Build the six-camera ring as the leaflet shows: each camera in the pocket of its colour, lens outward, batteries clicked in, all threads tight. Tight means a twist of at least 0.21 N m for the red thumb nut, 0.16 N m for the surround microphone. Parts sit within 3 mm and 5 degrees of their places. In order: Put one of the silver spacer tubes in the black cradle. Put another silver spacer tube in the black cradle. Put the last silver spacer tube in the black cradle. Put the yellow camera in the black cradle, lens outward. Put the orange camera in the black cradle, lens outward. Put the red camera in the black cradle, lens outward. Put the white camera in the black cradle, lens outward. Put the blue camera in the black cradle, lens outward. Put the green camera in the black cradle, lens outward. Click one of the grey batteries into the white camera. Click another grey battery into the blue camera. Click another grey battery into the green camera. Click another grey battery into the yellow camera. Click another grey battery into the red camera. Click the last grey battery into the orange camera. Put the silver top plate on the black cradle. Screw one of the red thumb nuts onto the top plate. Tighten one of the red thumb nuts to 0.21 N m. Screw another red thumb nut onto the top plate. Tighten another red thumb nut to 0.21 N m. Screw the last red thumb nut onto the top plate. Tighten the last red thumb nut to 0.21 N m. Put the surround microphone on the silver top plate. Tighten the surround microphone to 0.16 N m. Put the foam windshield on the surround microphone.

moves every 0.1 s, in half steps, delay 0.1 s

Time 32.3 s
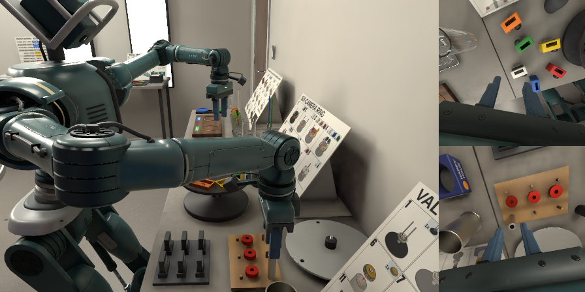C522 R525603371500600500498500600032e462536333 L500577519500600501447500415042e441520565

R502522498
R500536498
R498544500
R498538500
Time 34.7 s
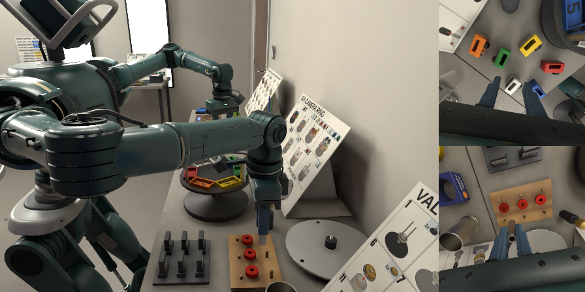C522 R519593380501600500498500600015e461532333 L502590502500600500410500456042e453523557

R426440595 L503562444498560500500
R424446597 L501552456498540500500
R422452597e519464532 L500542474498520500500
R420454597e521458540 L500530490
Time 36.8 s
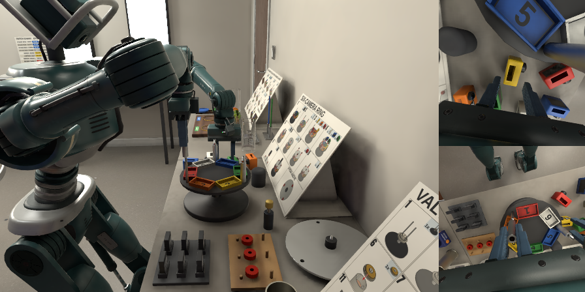C522 R475570435500600500498500600015e473512360 L503607488500600500400500504042e464530548

R500518500
R500514500
R500508500
hold
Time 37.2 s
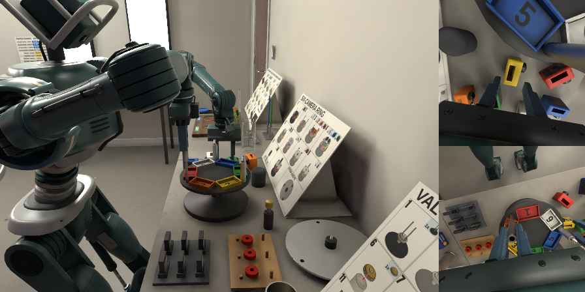C522 R475573436500600500498500600015e474514361 L503607488500600500400500504042e464530548

hold
hold
R500520500
R500542500
R500554500
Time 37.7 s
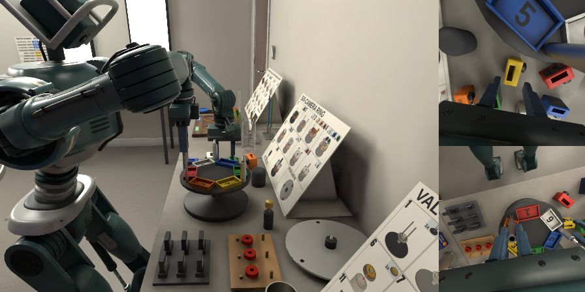C522 R475574436500600500498500600015e474515361 L503607488500600500400500504042e464530548

R500554500
R500548502
R500540502
R498528502
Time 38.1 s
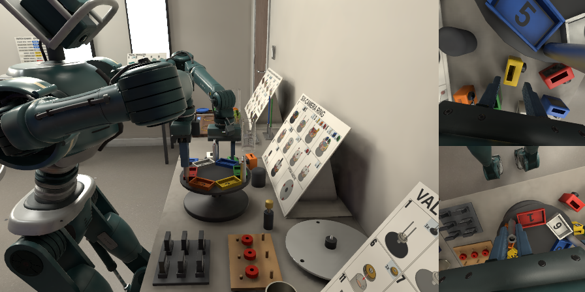C522 R475585436500600500498500600015e476520361 L503607488500600500400500504042e464530548

R498520500
hold
R500504502
hold
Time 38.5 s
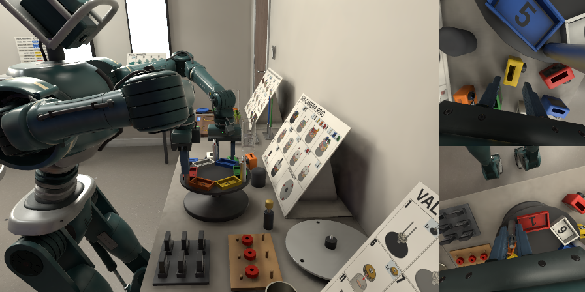C522 R475590436500600500498500600015e477523362 L503607487500600500400500504042e464530548

hold
R500502502500500500514
R500502502500500500513
R500502500
hold
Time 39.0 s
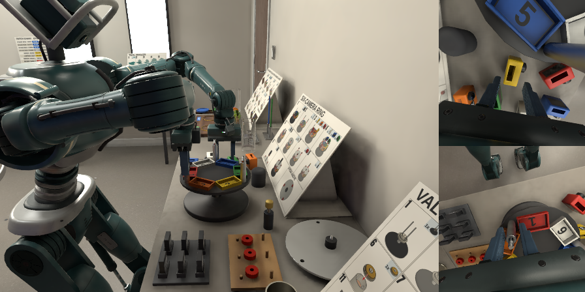C522 R475590436500600500498500600028e477523362 L503607488500600500400500504042e464530548

hold
hold
R500484500e496484498 L502512502
R500464498500504500500 L502526502
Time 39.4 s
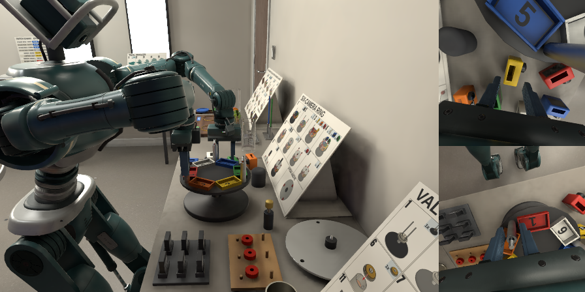C522 R475590436500600500498500600028e477523362 L503607488500600500400500504042e464530548

R502436494500514500500 L500542502500502500500
R502414486500532500496 L500546500
R503400464500562500500 L500540500
R501404436500586500500e449446437 L500526500500500498478
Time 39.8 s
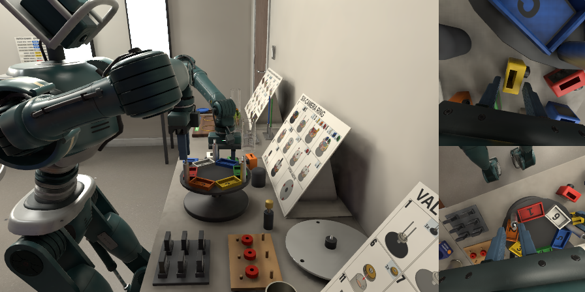C522 R475575434500600500514500599024e474516360 L503616488500600500400500504042e465533547

R504434406500600500500e435462413 L500512500
R506470386500606500500e428488399
R508504370500610500500e420516391
R510524364500610500500e414534395
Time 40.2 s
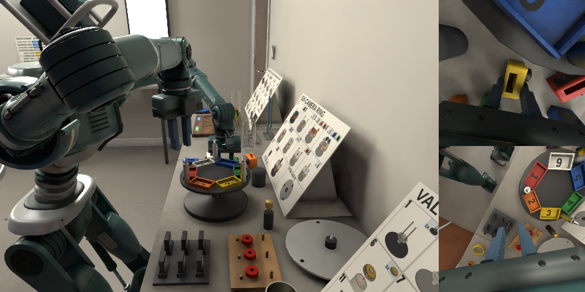C522 R477564413501600500577499564024e462509343 L503618488501600500400501505029e465535547

R510536366500608502500e412544405
R510540370498606502500
R508536384498596500500
R506532396498584500500
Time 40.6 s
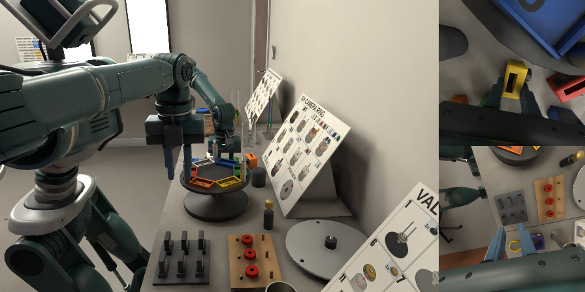C522 R479571386500600501600500493024e443517322 L503618488501600500400501504029e465535547

R505526414498562500500
R505520428498542500500
R503514450498522500500
R501510468
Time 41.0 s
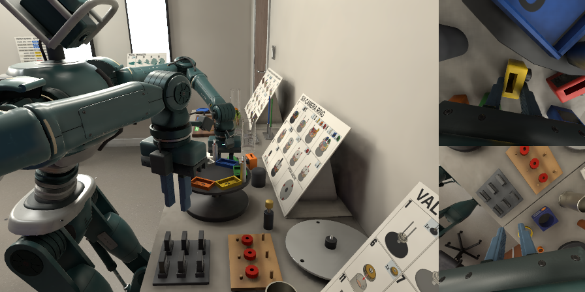C522 R480576369500600501588500453024e430527314 L503618488501600500400501504029e465535547

R500506486
R500502496
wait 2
L500488500
L500470500500498500500
